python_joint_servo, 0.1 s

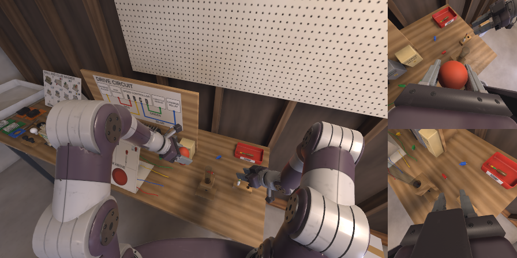R joints 28 23 42 109 -69 -43 8, 440 -231 183, 58 41 -70, 57 -82 -1, 36. L joints -3 18 17 113 72 39 51, 452 34 307, 22 -61 -76, -94 -33 0, 55. Torso joints 803. Base. Camera 24 -1 882, 72 0 -70, 0 -100 0
right.servo_j([0.492, 0.404, 0.740, 1.899, -1.198, -0.756, 0.146])
right.gripper.move(0.036)
left.servo_j([-0.054, 0.316, 0.290, 1.970, 1.257, 0.680, 0.896])
left.gripper.move(0.055)
torso.move(0.803)
base.move(0.000, 0.000, 0.000)

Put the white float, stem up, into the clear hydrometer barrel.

right.servo_j([0.453, 0.481, 0.670, 1.831, -1.233, -0.617, 0.246])
left.servo_j([-0.054, 0.317, 0.289, 1.970, 1.256, 0.681, 0.897])
left.gripper.move(0.046)
